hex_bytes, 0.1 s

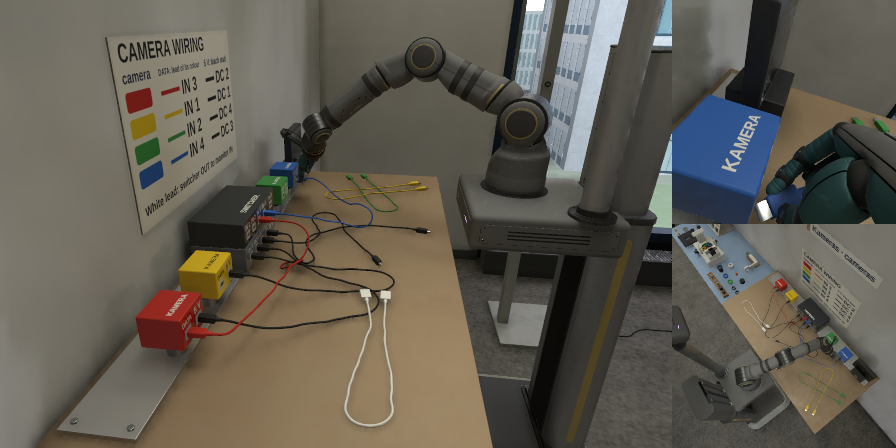R -108 426 1296, -46 89 8, 34 9 94, 0, tips 1 36 101, 16 46 104, 6 38 52. Base. Camera 495, 0 41 91, 100 -1 0

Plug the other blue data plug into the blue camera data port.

8037FF8057FE80A801FE98087EB81280082481A800800800800800800
